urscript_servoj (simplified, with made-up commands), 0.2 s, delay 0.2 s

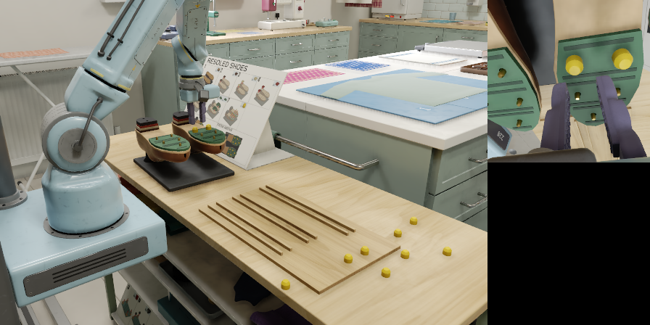R joints 12 35 53 120 -54 53 -38, 432 197 913, 0 -1 -100, 100 1 0, 23. Torso joints 480. Base. Camera -160 -842 1258, 55 75 -37, 80 -59 -1
servoj([0.2106, 0.6033, 0.9313, 2.0931, -0.9408, 0.9277, -0.6714])
rq_move(174)
set_torso([0.480])
set_base([0.000, 0.000, 0.0000])

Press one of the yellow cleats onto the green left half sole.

servoj([0.4117, 0.5809, 0.9399, 2.0904, -0.9140, 0.9424, -0.8914])
